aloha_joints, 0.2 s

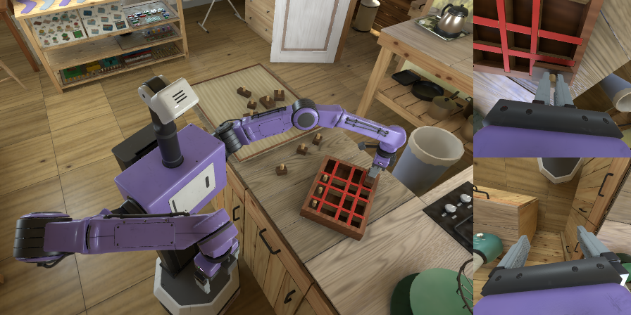R joints 170 31 41 106 4 -107 77, 392 -160 336, 0 0 -100, 0 100 0, 94. L joints 126 37 -8 46 11 -87 6, 549 600 113, 0 0 -100, -20 98 0, 14. Torso joints 760. Base. Camera 600 -337 1067, -42 50 -75, 77 64 0
[2.200, 0.646, -0.138, 0.809, 0.189, -1.522, 0.099, 0.15, 2.966, 0.541, 0.718, 1.845, 0.071, -1.862, 1.343, 1.00, 0.760, 0.000, 0.000, 0.000]

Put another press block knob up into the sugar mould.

[2.193, 0.646, -0.138, 0.817, 0.185, -1.503, 0.093, 0.09, 2.967, 0.542, 0.718, 1.846, 0.071, -1.862, 1.343, 1.00, 0.760, 0.000, 0.000, 0.000]
